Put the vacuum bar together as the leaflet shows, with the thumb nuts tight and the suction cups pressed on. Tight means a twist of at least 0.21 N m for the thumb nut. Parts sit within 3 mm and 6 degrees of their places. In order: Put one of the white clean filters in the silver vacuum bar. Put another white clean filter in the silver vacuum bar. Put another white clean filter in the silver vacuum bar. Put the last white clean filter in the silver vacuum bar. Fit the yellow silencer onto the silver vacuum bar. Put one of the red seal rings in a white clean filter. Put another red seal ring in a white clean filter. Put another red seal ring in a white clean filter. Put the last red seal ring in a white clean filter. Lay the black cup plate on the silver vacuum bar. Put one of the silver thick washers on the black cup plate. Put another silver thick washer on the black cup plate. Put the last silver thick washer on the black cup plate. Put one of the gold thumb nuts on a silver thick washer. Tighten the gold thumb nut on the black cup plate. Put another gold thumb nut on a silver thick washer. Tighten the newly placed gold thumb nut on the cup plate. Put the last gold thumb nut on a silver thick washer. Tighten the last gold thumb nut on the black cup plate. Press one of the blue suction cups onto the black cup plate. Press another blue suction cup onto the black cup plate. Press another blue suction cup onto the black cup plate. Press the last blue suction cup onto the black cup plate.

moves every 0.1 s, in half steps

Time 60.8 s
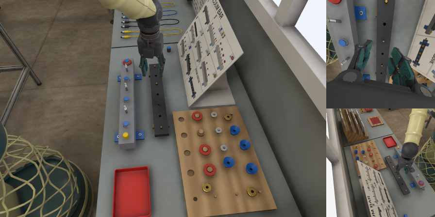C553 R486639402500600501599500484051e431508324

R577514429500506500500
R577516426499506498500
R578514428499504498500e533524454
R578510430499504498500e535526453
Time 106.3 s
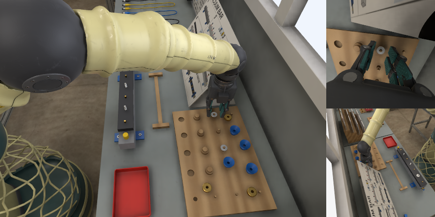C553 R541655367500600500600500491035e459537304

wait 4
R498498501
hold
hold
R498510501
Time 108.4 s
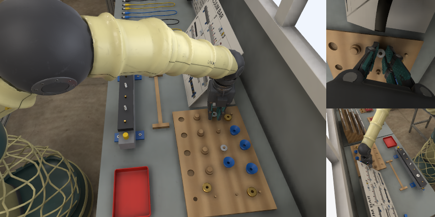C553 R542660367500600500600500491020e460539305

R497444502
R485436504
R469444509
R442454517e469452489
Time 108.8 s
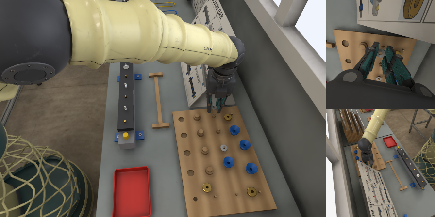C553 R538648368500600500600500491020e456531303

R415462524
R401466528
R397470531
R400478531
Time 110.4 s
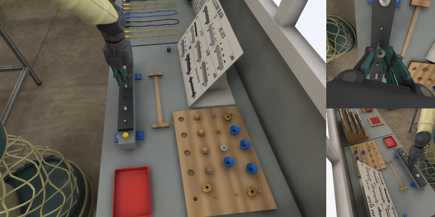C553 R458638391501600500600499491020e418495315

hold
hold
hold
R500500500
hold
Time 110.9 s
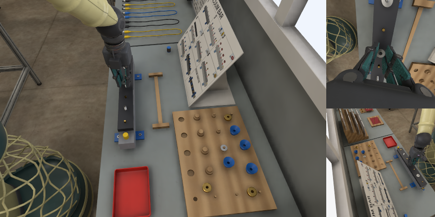C553 R457639391500600500600500491020e418495316

hold
R502500499
R502502499
hold
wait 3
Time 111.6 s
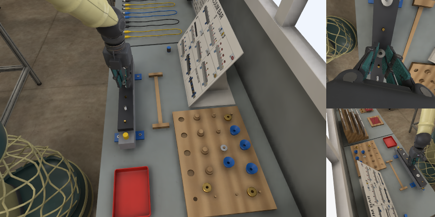C553 R458639390500600500600500491020e418495316

R500502500
R500504500
R500508500
R498510501
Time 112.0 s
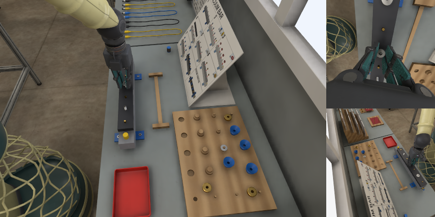C553 R458640390500600500600500491020e419496316

R498512501
R500510500
R500510500
R500510500
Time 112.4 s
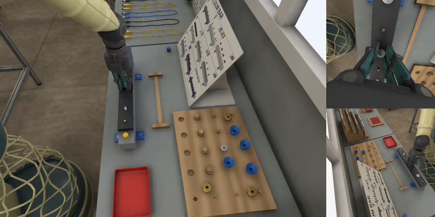C553 R458643391500600500600500491020e420497318

R500510500
R500508500
hold
hold
R500500500
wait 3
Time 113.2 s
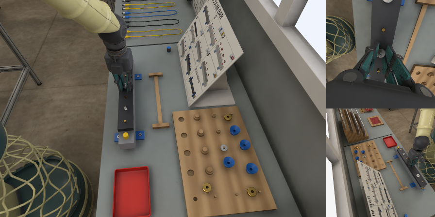C553 R458644390500600500600500491020e420497319

R500500500500500500515
hold
hold
hold
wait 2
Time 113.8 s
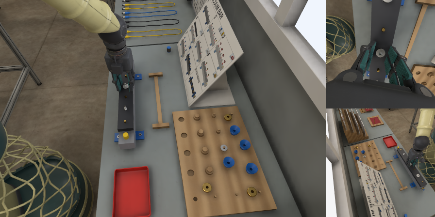C553 R458644390500600500600500491035e420497319

R498476501
R503452500
R517454489
R536474475
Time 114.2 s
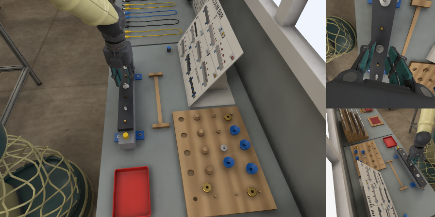C553 R459636390500600500600500491035e418495314

R562492460500502500500
R583502447500506500500
R589508439500506500500
R591512438500506500500
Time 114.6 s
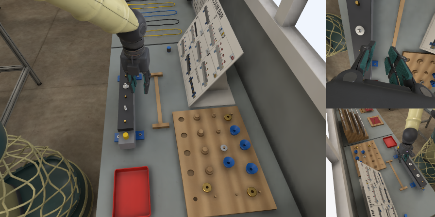C553 R476636379500600501599500488035e425498305

R589514439
R588516440499504498500
R585516443499506498500e539532468
R583516444499506498500e539534468
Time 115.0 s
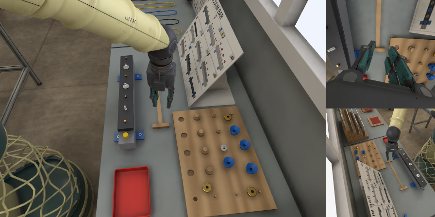C553 R495640365499600500599501484035e434505296

R586516442499506498500e537534469
R587518439499506498500
R587518439499504498500
R587518439499506498500
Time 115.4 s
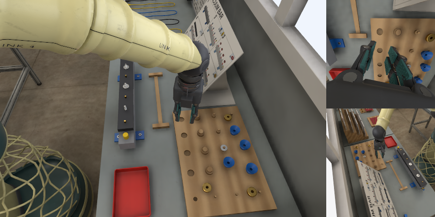C553 R515644352499600500598501481035e442514289

R587516443
R586520447500504497500
R586528447502506499500
R581534448500506500500
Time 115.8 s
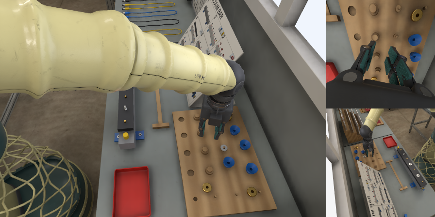C553 R534648339499600500597501477035e451524284

R564538459499504498500
R539536472
R516520488
hold
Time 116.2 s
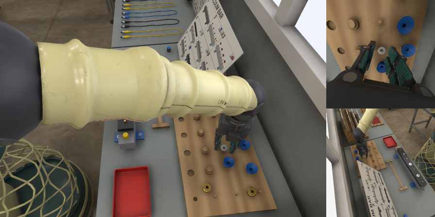C553 R544656332499600500597501475035e456532283

hold
hold
hold
hold
hold
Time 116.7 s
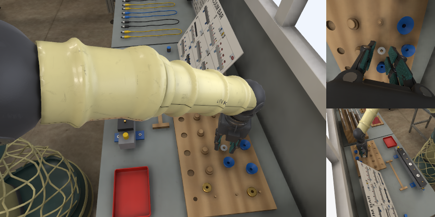C553 R544655332500600500597500475035e456532283

hold
hold
R500510500e505510496
R501520502e508516497
R502524499
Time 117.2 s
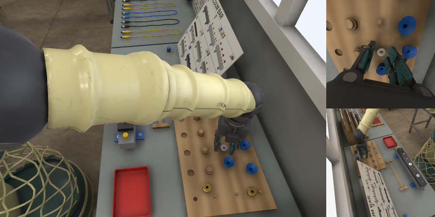C553 R544658332500600500597500475035e457534283

R502518499
hold
R498500501
R498500501500500500465
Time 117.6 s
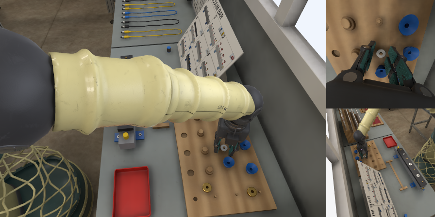C553 R545660332500600500597500475035e458535283

hold
hold
hold
hold
hold
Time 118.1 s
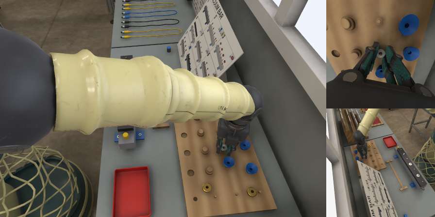C553 R545660332500600500597500475020e458535283

R498478501
R495458504
R471454512
R445464520500498500500
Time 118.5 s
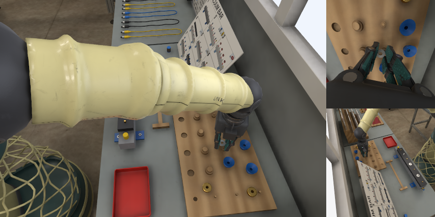C553 R540653334500600500597500475020e455531282

R423466528500494500500
R410466534498494501500
R406466534498494501500
R406468534500494500500
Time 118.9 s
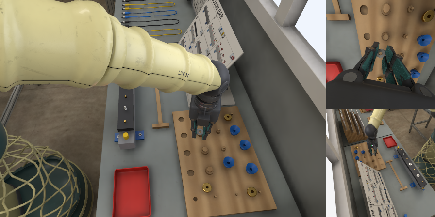C553 R521646341501600500598499480020e445518283

R404472533500494503500e458452497
R404472536500494503500
R405472537500494503500
R404472538501494502500
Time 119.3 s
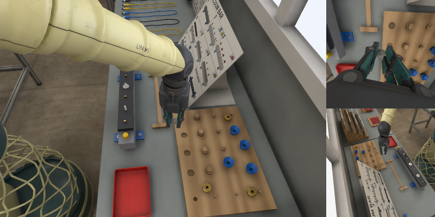C553 R500640349501600500599499484020e435506284

R404474538501494502500
R402476537500494503500
R402476537500494503500
R400478537500494500500
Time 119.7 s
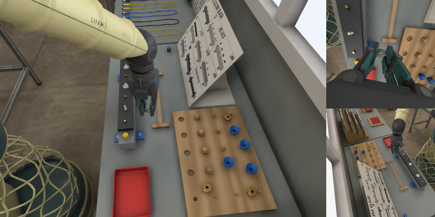C553 R479635357500600500599500489020e424497288

R403488534500494500500e458470514
R412500530
R437518523500498503500
R461530515
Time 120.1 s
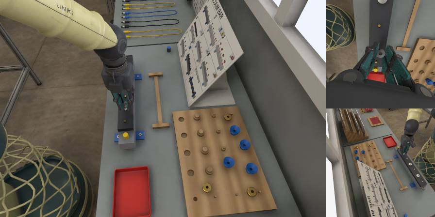C553 R462636362501600499600499491020e416491293

R482522509501498502500
hold
hold
hold
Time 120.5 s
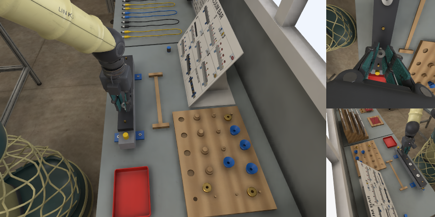C553 R460638363500600500600500492020e416492294

hold
hold
R498500501
R500502503
R500506503
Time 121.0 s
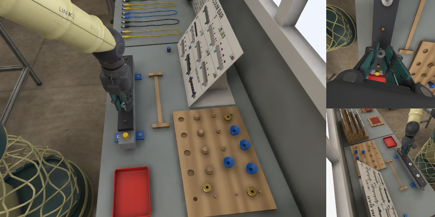C553 R460638363500600500600500492020e417492295

R498510501
R498510501
R498510501
R498512501
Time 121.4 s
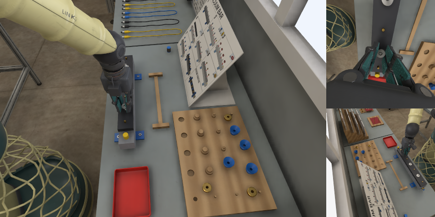C553 R460641363500600500600500492020e418493296

R498512501
R498510501
R500510503
R500510503
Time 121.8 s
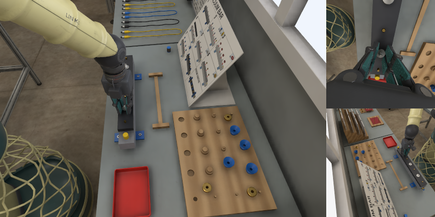C553 R460643363500600500600500492020e419493298

hold
R498502501
hold
hold
R500500500
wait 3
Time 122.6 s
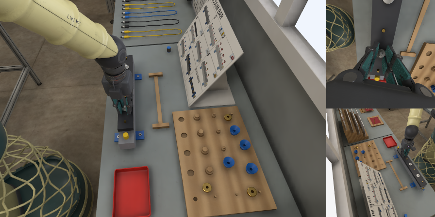C553 R460644363500600500600500492020e419494298

R498500501500500500515
hold
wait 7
R502502499
hold
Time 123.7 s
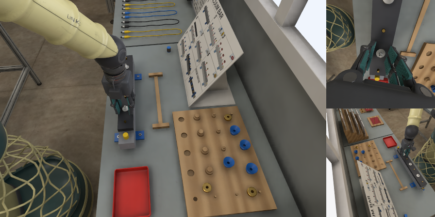C553 R460644363500600500600500492035e419494298

hold
R500478500
R502456499
R512456486500498500500
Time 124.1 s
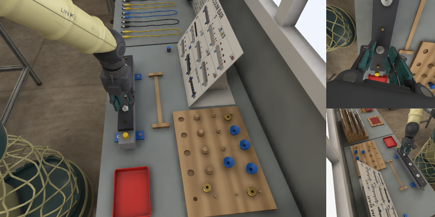C553 R461638363500600500600500492035e417492295

R528472471500494500504
R555492450500486500500
R572504433500480500500
R576512425500480500500
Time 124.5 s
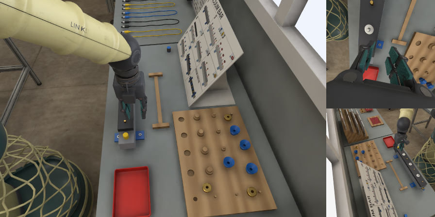C553 R474636351500600501600500503039e420495282

R576516422500480500500
R577520426499480498500e539544432
R577522429497480500500
R577522426499478498500
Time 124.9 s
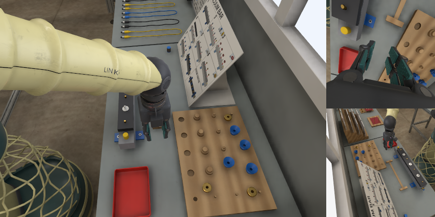C553 R491641334499600500598501519039e429505267

R579520425499478498500
R577520426499480498500
R574520429499480498500
R574522429499478498500e526552445
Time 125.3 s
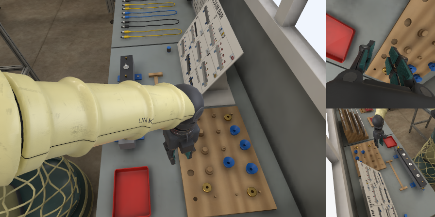C553 R507645318499600500594500535039e435515254

R574522429499478498500
R575528430499480498500
R571534435499480498500
R554536449499486498500
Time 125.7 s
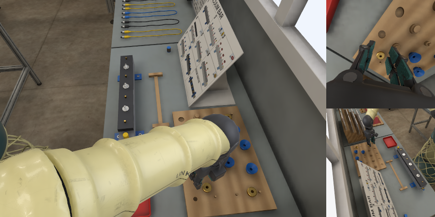C553 R523652303499600500587501548039e441527244

R534536466499492498500
R516522485
hold
hold
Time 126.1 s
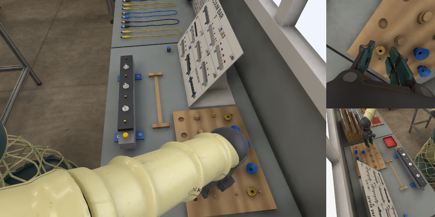C553 R526656299500600500586501550039e444532243

hold
hold
hold
R497510500
